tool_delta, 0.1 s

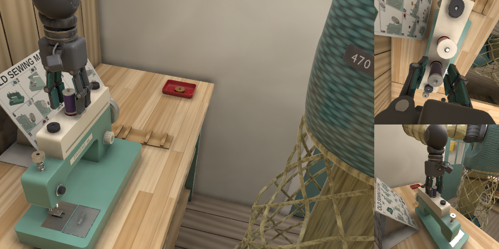R -233 412 645, 0 100 0, 98 0 -21, 50. Base. Camera 694, 5 58 81, 100 -9 0

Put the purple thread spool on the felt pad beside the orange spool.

R500500480500500500500 B500500500
